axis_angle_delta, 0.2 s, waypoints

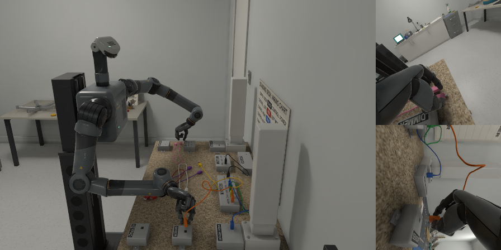R 459 -449 84, 2 -85 -53, 93 -18 32, 1, tips 18 34 124, 24 57 125, 6 45 64, -14 43 56. L 397 482 36, -2 13 -99, 99 12 0, 9, tips 17 -29 123, 25 -64 125, 6 -44 75, -13 -40 66. Base. Camera 497 -1399 808, -3 94 -34, 100 3 0

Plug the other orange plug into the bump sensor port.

right position: -0.1 0.0 -0.3; rotation: 0.30 0.85 0.45 1.1; gripper: 0.0; thumb: 0.3 1.0 -0.3; index: -0.1 -1.0 -0.4; middle: 0.0 0.0 0.0; ring: 0.0 0.0 0.0
left position: 0.0 0.0 0.0; gripper: 0.9; thumb: 0.0 0.0 0.0; index: 0.1 0.0 -0.1; middle: 0.0 0.0 0.0; ring: 0.0 0.0 0.0
base: 0.0 0.0 0.0
